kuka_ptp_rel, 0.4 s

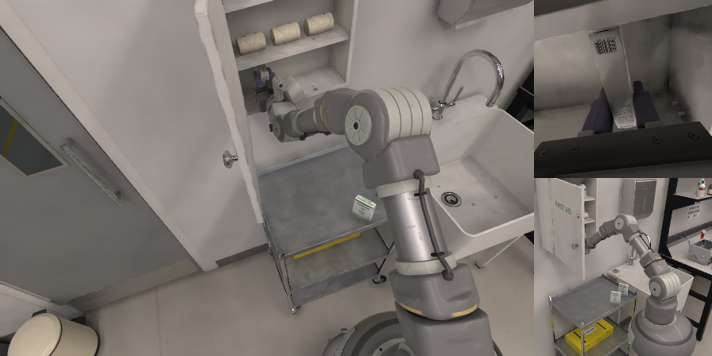R joints 56 53 20 85 -1 -51 -16, 599 -550 503, 70 -70 9, 71 71 0, 30. Torso joints 353. Camera 188 97 997, 36 -50 -79, -88 -45 -12

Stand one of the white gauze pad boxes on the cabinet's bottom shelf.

PTP_REL {A1 -0.18, A2 0.41, A3 -0.06, A4 -0.54, A5 0.01, A6 -0.07, A7 -0.02}
GRIP(59.5)
